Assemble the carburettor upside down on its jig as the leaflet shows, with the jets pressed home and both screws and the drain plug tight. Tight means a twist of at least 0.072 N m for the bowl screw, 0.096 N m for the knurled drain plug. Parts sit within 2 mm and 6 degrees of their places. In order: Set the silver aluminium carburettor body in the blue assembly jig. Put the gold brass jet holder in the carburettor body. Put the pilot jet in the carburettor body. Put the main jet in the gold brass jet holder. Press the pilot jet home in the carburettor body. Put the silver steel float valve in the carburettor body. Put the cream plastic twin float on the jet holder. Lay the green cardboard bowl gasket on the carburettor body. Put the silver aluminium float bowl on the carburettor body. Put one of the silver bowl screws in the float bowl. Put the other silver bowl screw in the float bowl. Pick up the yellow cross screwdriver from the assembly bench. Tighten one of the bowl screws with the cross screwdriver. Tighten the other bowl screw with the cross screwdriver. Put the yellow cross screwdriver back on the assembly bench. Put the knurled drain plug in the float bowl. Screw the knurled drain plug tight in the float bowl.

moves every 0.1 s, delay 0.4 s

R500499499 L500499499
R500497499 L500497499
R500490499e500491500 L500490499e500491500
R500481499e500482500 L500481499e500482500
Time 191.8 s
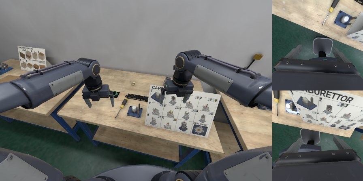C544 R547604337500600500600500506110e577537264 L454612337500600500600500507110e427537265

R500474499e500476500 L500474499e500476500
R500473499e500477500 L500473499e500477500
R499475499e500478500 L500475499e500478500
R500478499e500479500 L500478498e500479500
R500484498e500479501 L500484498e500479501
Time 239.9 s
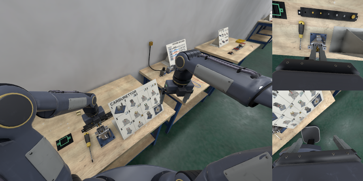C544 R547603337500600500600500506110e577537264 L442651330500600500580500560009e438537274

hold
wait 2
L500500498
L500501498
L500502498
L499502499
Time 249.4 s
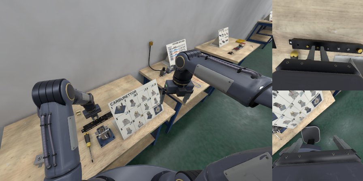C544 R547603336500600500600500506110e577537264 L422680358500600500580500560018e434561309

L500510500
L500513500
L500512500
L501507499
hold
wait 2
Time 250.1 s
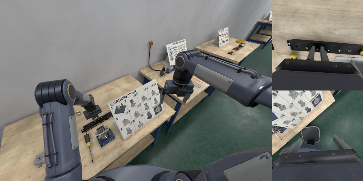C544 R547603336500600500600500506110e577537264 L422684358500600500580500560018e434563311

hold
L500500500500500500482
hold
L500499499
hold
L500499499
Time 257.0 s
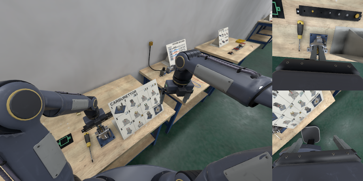C544 R547603337500600500600500506110e577537264 L442656330500600500580500560005e438539279

L500502499
hold
hold
hold
L500501499
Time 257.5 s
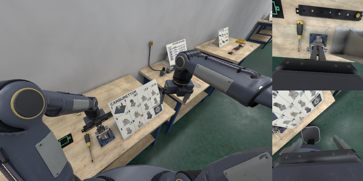C544 R547603337500600500600500506110e577537264 L442658330500600500580500560005e439539280

L500502499
L500503499
L500503499
L500503499
L500504499
L500505499
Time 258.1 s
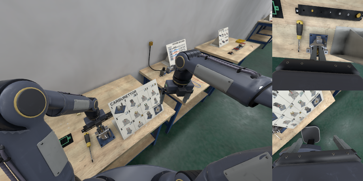C544 R547603337500600500600500506110e577537264 L442659330500600500580500560005e439539280

L500506499
hold
hold
hold
L500507498
L500509498
L500510498
L500511498
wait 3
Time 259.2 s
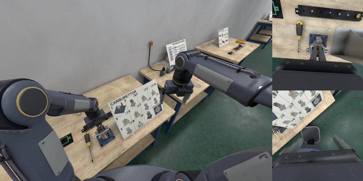C544 R547603337500600500600500506110e577537265 L442659331500600500580500560005e439540282

L500508498
L500506498
L500503498
L500501498
L500500498
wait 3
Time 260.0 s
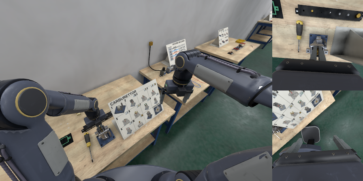C544 R547603337500600500600500506110e577537265 L442659331500600500580500560005e439539281

hold
hold
hold
hold
L500501499
hold
hold
L500500499
L500499499
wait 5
L500500499
L500502499
hold
hold
L500501499500500500514
L500501499500500500511
hold
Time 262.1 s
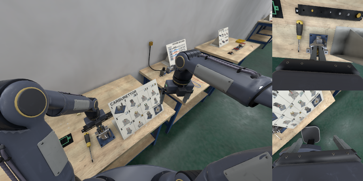C544 R547603337500600500600500506110e577537265 L442659330500600500580500560005e439540281

hold
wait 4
L500492498
L499483499
L497478503
L494480506
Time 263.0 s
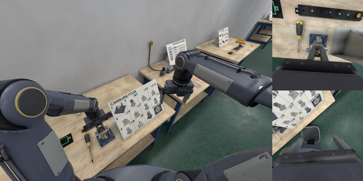C544 R547603337500600500600500506110e577537265 L442659330500600500580500560016e439539281

L495488505
hold
hold
hold
hold
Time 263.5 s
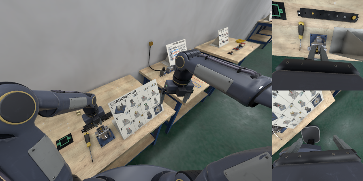C544 R547603337500600500600500506110e577537265 L441651332500600500580500560016e437538276

L492502505
L483504512
L473506519
L468508523
L465512525
L466516524
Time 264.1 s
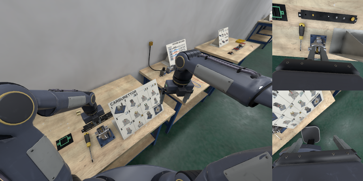C544 R547603337500600500600500506110e577537265 L439651333500600500580500560016e437538276

L471524521
L476533518
L484540512
L490541506
L494537502
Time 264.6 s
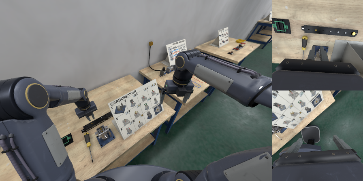C544 R547603337500600500600500506110e577537264 L424656345500600499580500560016e433544288

L497528501
L499518501
L499511500
L500505499
hold
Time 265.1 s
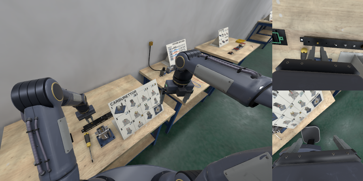C544 R547603336500600500600500506110e577537264 L415676350500600499580500560016e429556303

hold
hold
hold
hold
hold
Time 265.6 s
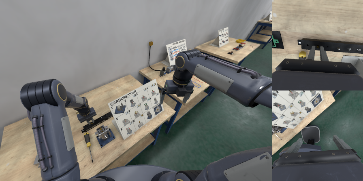C544 R547603336500600500600500506110e577537264 L415681351500600500580500560016e429560306

hold
L500498499
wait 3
L500504500
L500509500
L500512500
L500510500
L500506500
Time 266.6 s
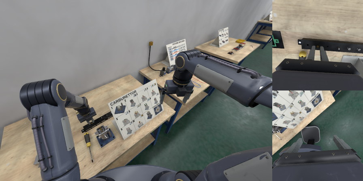C544 R547603336500600500600500506110e577537264 L415681351500600500580500560016e429559306

L500502499
hold
hold
hold
L500499499500500500483
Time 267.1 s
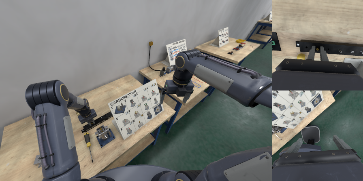C544 R547603336500600500600500506110e577537264 L415686351500600500580500560016e428562309

hold
hold
hold
hold
hold
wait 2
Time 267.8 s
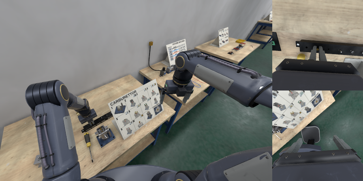C544 R547603336500600500600500506110e577537264 L415686351500600500580500560008e428562309

L500496499
L500492499
L501490499
L501490499
L500490500
L500491499
hold
L500498499
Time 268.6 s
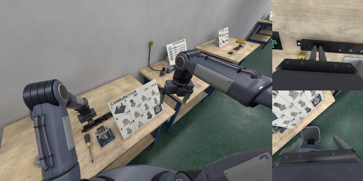C544 R547603336500600500600500506110e577537264 L415683351500600500580500560008e428561308

L500499499
hold
L500497499
L500490499
L500481499
L502470498
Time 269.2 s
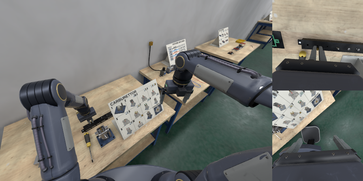C544 R547603336500600500600500506110e577537264 L415680351500600500580500560008e429559306

L504464497
L508461495
L513463494
L518464492
L522466490
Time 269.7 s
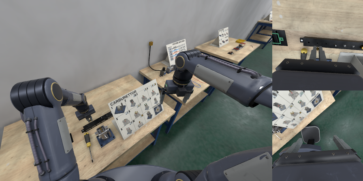C544 R547603336500600500600500506110e577537264 L416671351500600500580500560008e430555302

L525472487
L526478484
L524486483
L519494485
L513498489
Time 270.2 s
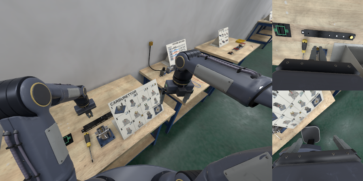C544 R547603336500600500600500506110e577537264 L424653348500600500580500560008e433545289

L508499493
L504499496
hold
hold
hold
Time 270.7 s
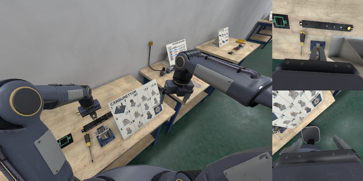C544 R547603337500600500600500506110e577537264 L434648341500600500580500560008e436540281

hold
L503500495e504499498
L506501490
L510501485
L512500483
L514500481
L513501481
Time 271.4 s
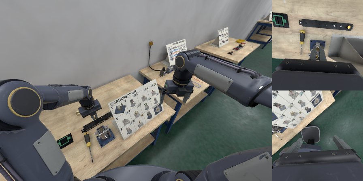C544 R547603336500600500600500506110e577537264 L435649340500600500580500560008e436539280

L513503481
L512504482
L509507487
L505509492
L502508496
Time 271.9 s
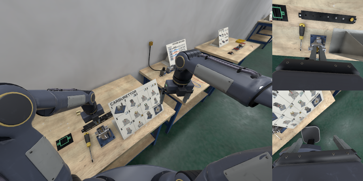C544 R547603337500600500600500506110e577537264 L441649332500600500580500560008e437537274

L501506498
hold
hold
hold
hold
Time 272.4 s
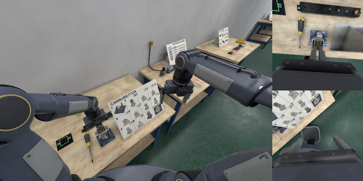C544 R547603337500600500600500506110e577537264 L445653327500600500580500560008e438537274

hold
L500501499
L499502499
L499503499
L500503499
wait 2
